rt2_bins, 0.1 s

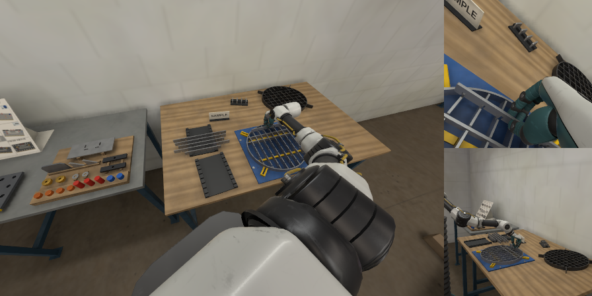R 405 -684 62, 2 -1 -100, 93 -38 2, 0, tips 15 38 124, 24 53 125, 6 53 125, -10 43 56, -22 42 51. Base. Head -38 52. Camera 50 -54 699, 48 -38 -79, -62 -79 0

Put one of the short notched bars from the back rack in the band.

0 128 128 126 128 128 128 255 128 128 128 128 128 128 128 128 128 128 128 128 128 128 128 128 128 128 128 128
